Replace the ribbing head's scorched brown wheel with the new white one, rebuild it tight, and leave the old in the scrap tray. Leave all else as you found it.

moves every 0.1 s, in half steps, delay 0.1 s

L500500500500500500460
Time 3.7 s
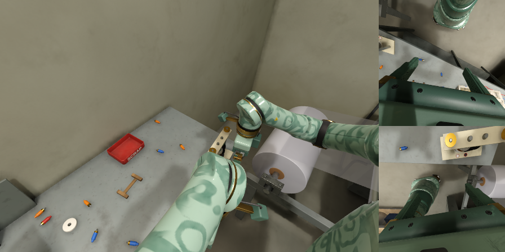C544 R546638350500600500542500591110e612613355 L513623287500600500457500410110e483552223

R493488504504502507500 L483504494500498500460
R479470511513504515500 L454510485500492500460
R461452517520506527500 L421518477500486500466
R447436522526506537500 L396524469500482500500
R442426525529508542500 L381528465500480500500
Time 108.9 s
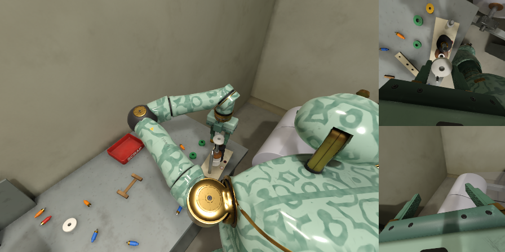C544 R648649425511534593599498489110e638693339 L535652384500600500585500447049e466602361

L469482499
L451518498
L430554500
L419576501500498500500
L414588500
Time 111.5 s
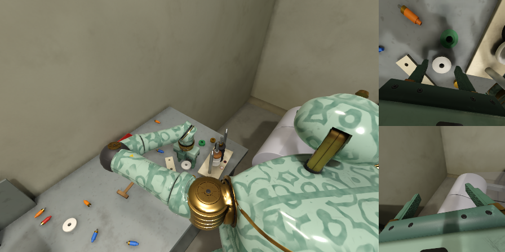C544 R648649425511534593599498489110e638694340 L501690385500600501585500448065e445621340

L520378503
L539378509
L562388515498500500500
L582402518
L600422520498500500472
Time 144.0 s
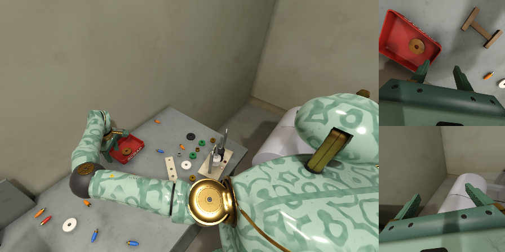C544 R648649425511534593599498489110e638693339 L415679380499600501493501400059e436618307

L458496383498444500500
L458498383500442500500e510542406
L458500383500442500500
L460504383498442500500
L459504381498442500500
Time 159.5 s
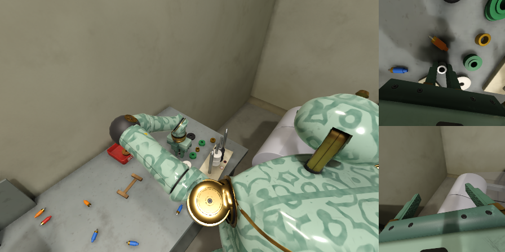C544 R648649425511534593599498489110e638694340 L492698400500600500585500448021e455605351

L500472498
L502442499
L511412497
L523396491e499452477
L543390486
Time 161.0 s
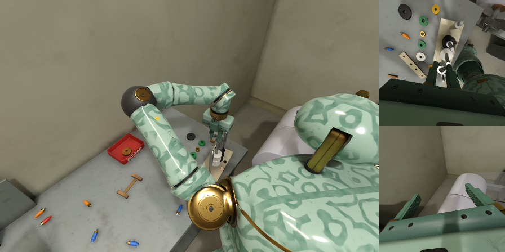C544 R648649425511534593599498489110e638694340 L532652385499600501586501449021e470580353

L516500494
L509500498
L504500499
hold
hold
hold
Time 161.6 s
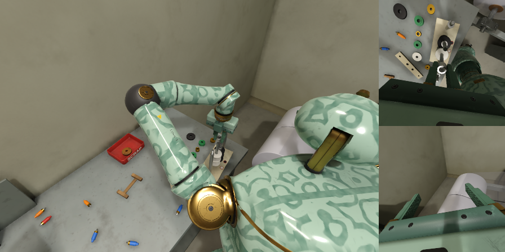C544 R648649425511534593599498489110e638693339 L534652384500600501586500449021e471580354

L498512500498500500500
L498524500
L500534500
L500540498e498526516
L501556496e497538522
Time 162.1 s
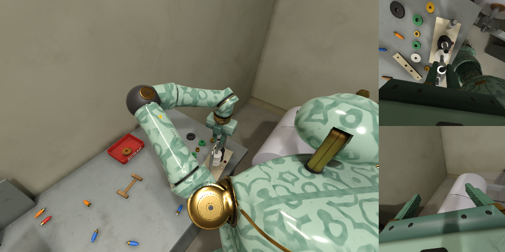C544 R648649424511534593599498489110e638693339 L534658384500600500586500449021e471583356

L500572500e497554528
L502562500e498546524
L502548500e496534516
L502532500e500524510
L502520500e499514506
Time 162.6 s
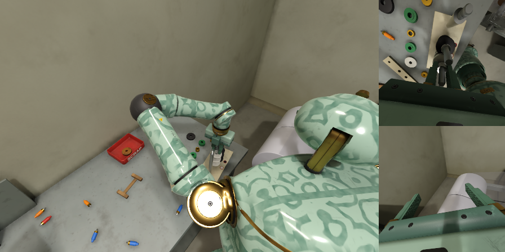C544 R648649424511534593599498489110e638694340 L534672384500600500586500449021e470593361

Le501510504
hold
hold
hold
L500498500500500500516
hold
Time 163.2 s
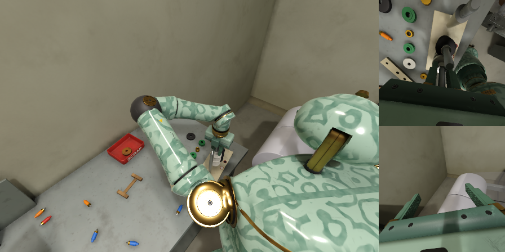C544 R648649425511534593599498489110e638694340 L534674384500600500586500449021e470594361

hold
hold
L500482500
L500452500
L500422500
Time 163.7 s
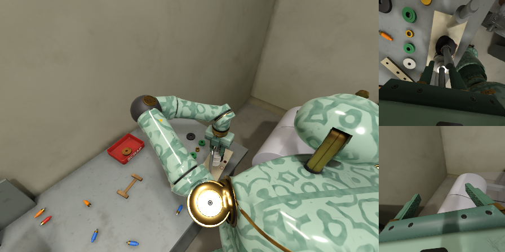C544 R648649425511534593599498489110e638694340 L534671384500600500586500449037e470591360

L500398498e497452470
L490406491e488458464
L468438480e471476458
L438470467500500500528e448494444
L409490451e424512422
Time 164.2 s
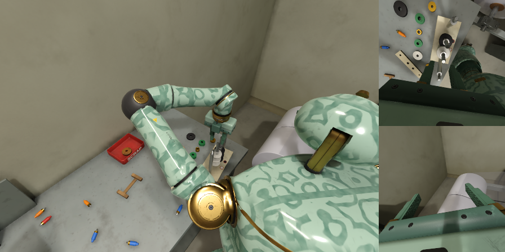C544 R648649425511534593599498489110e638694340 L530651381500600500586500449037e463583349

L391496439e411526400
L383496433498500501500e412540386
L386492435e422550380
L391492439e437562384
L411492450
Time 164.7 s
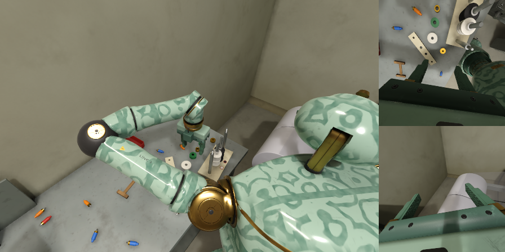C544 R648649425511534593599498489110e638694340 L501649366501600501586499449065e441595319

L437494462
L464498477
L484500490
hold
hold
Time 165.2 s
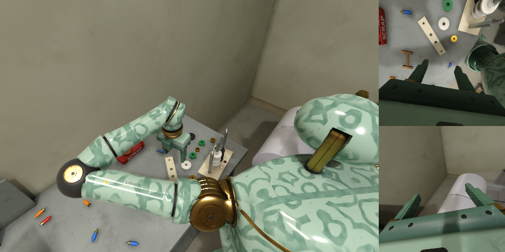C544 R648649425511534593599498489110e638694340 L489648359501600500586500449065e438603309

hold
hold
L498498500
L496498501500498498500
L494500501500496498500
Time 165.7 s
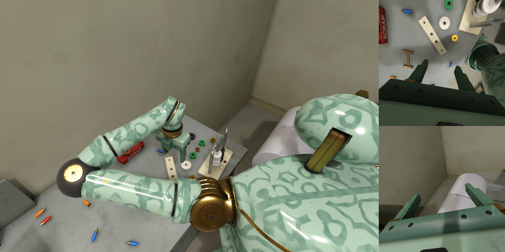C544 R648649425511534593599498489110e638694340 L489648359500600500586500449065e438603310

L489500502500494498500e497506489
L487500501500492498500e497502485
L485500501501490496500e498506483
L483502502501490494500e496514481
L483504504501490494500e496516483
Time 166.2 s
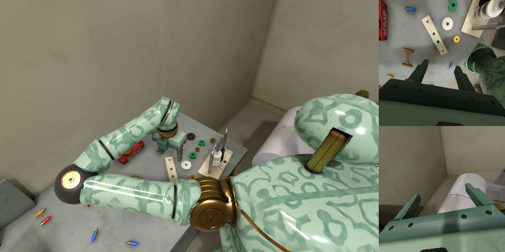C544 R648649425511534593599498489110e638694340 L485649360504600501590497456065e437605305

L483506504502488492500e496520481
L483506504502488492500e496524483
L485508504502488490500e498528483
L488510507503490488500e499530487
L491512510501492488500e498532491
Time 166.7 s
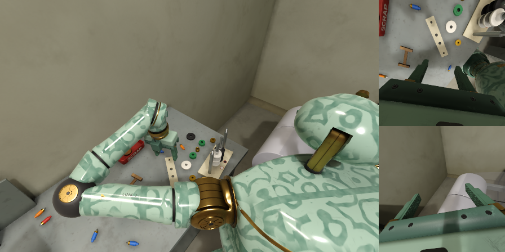C544 R648649425511534593599498489110e638694340 L482650361512599503593490464065e436610301

L495514513501492488500e498534500
L500514516501494488500e500534502
Re504500501 L506514518501496486500e500536508
L511516521501500486500e503538515
Re498494493 L515514524501502488500e502532525
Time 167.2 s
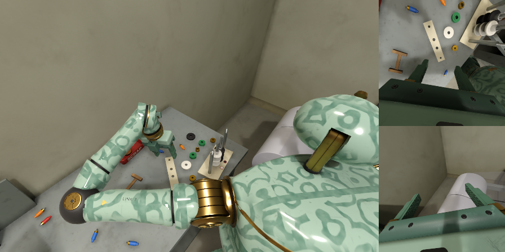C544 R648649425511534593599498489110e639694340 L482654366525597505592478468065e435622302

L520516527498504491500e502530535
L523512532499506494500e504522542
L525510531501508494500e506518543
L527508531501510496500e506510543
L527506531500510500500e507502547
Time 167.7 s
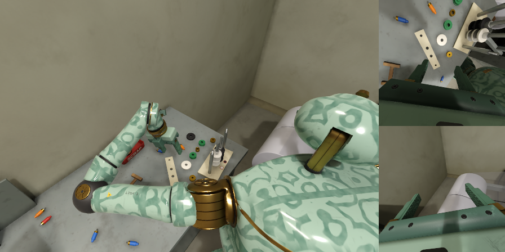C544 R648649425511534593599498489110e638694340 L488658374531595502588472463065e437628313

L525502531500510502500e509494549
L524500530501512504500e509486547
L520498529500512508500e510480546
L516496527502510511500e511474542
L513494524501508513500e511470538
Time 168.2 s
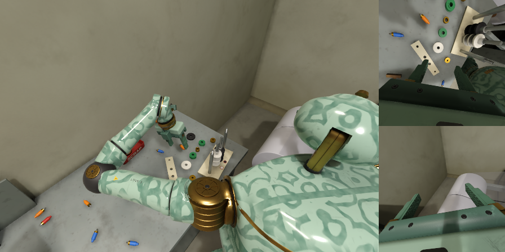C544 R648649425511534593599498489110e638694340 L494658383526597499586477454065e439624326

L507494524501506515500e510466533
L501492521501506515500e511462529
L497490520501506515500e510464525
L494488517503504515500e511466521
L492488515503502515500e510466517
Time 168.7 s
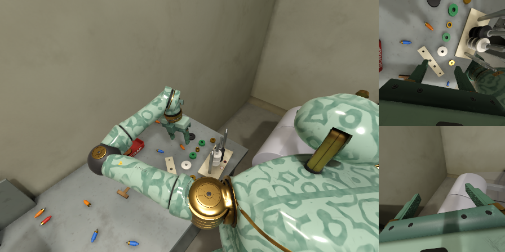C544 R648649425511534593599498489110e638694340 L494656388512599498585489449065e442614333

L491488512503502513500e509468513
L489490510501502513500e506472508
L489490510502500511500e508472508
L492492508502500509500
L493494504501500506500
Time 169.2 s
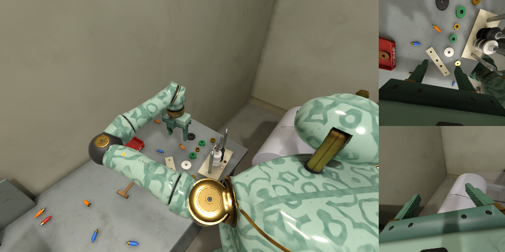C544 R648649425511534593599498489110e638694340 L492654391503600500586498449065e444608335

L496496501
L498496500500500502500
hold
hold
L501504502
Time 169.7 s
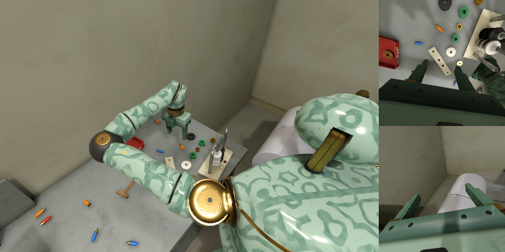C544 R648649425511534593599498489110e638694340 L491653392500600500586500448065e445607336

L508522518
L515544539
L525568559502500500500
L531582575
L536582589
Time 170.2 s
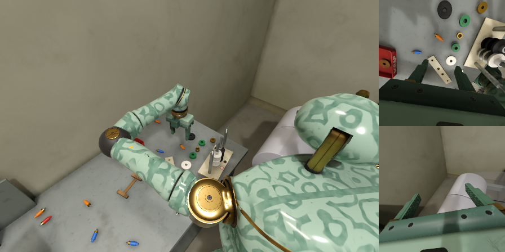C544 R648649425511534593599498489110e638694340 L496666404500600500586500448065e450612347

L540572598
L543556605
L543542603
L533544578
L521550550
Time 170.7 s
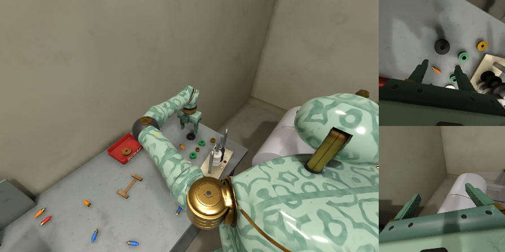C544 R648649425511534593599498489110e638694340 L506682428500600499586499449065e470619366

L508544525
L502532507
L500518500
L500504500502500500500
hold
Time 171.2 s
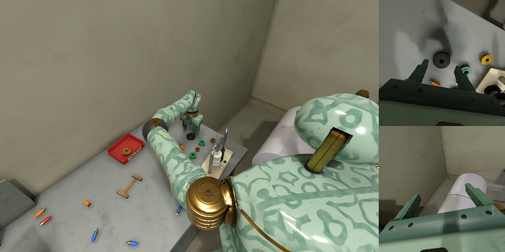C544 R648649425511534593599498489110e638694340 L507689432500600500586500449065e473624368

hold
hold
L500520500
L500538500
L500540500
L500528500
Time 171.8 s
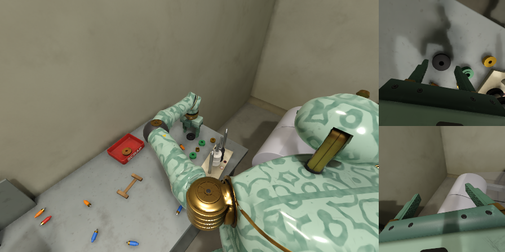C544 R648649425511534593599498489110e638694340 L507693432500600500586500448065e473626369

L500520498
L500512498
hold
hold
L498500500
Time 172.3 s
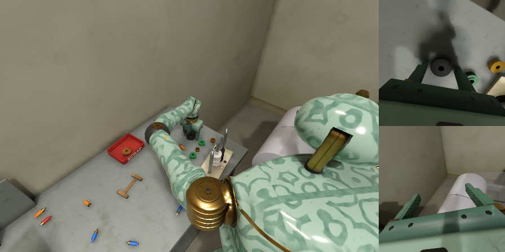C544 R648649425511534593599498489110e638694340 L507698432500600500586500448065e474629369

L498500500500500502460
L500498500500500502460
L500498500500500500460
L500498498500500500490
L500500498500500500490
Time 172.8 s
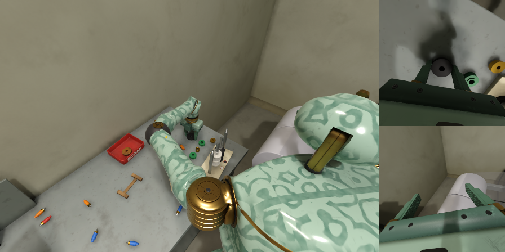C544 R648649425511534593599498489110e638694340 L507698432500600500586500448049e474629369

L500498500500500500490
hold
hold
hold
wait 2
L500470498
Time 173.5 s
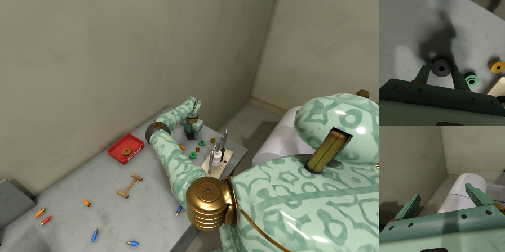C544 R648649425511534593599498489110e638694340 L507698432500600500586500448049e475629369

L503438497
L511406488
L521392474
L535390457
L549400442
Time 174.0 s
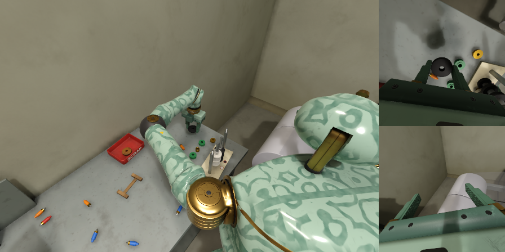C544 R648649425511534593599498489110e638694340 L511675427499600501586501448049e470616367

L560410432
L563418425
L569428418499500498500
L572438413
L570456414
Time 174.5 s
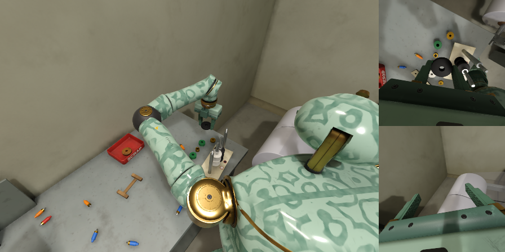C544 R648649425511534593599498489110e638694340 L528655407500600501586501449049e469605364

L564474423
L549490440
L532498460
L521502474
L514500485
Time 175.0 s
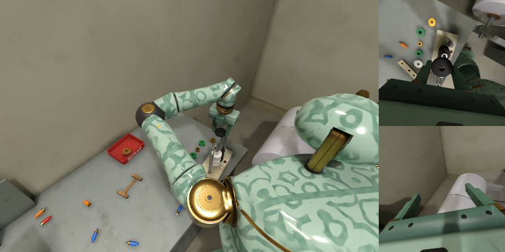C544 R648649425511534593599498489110e638694340 L539652393500600500586500449049e472604366

hold
hold
hold
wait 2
L500512500
L500524500500500502500
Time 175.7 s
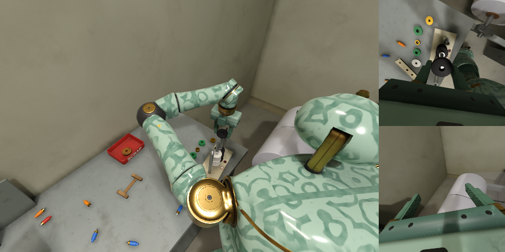C544 R648649425511534593599498489110e638694340 L540653392500600500586500448049e472604366

L500532500
L500538498
L500552500
L500562500
L500556500
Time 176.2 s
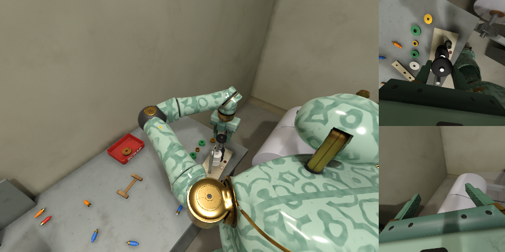C544 R648649424511534593599498489110e638694340 L540662392499600500586500448049e472609367

L500542500
L500528500
L500516500
L500508500
hold
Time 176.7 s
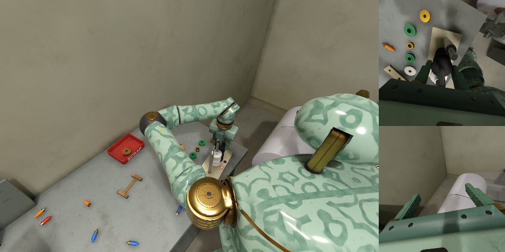C544 R648649425511534593599498489110e638694340 L540672392500600500586500448049e472615368

hold
L500498500500500500516
hold
hold
hold
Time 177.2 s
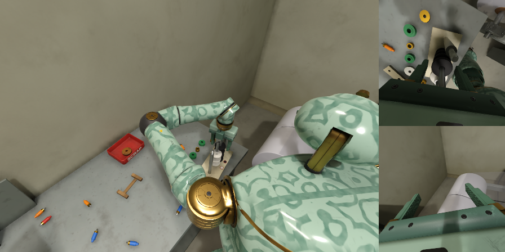C544 R648649425511534593599498489110e638694340 L540673393500600500586500448065e472615368

L500494498
L500470500
L500440500
L498410500
L496396501500500500472
L483410510
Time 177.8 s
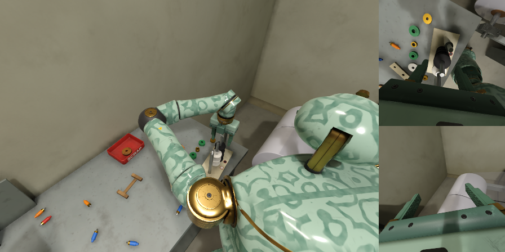C544 R648649425511534593599498489110e638694340 L539658393500600500586500448062e472605366

L466444521
L443496533
L426540544
L423572547
L430590543
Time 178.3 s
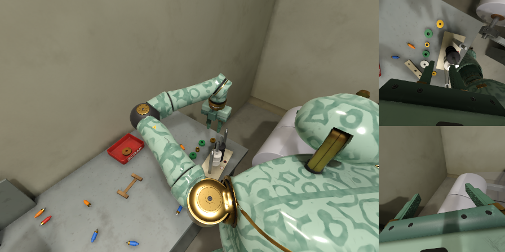C544 R648649425511534593599498489110e638694340 L526654401500600500586500448037e465605361

L447606532
L462614522
L477608511
L491590504502502500500
L498564500
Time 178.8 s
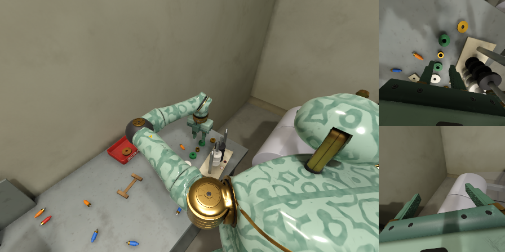C544 R648649425511534593599498489110e638694340 L515681408500600499586500448037e462620360

L500538498502500500500
L500516498
L500506498
hold
hold
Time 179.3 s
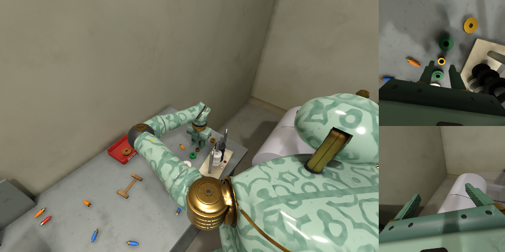C544 R648649425511534593599498489110e638694340 L515689408500600500585500448037e462623360

hold
L500518500
L500538500
L500542500
L500532500
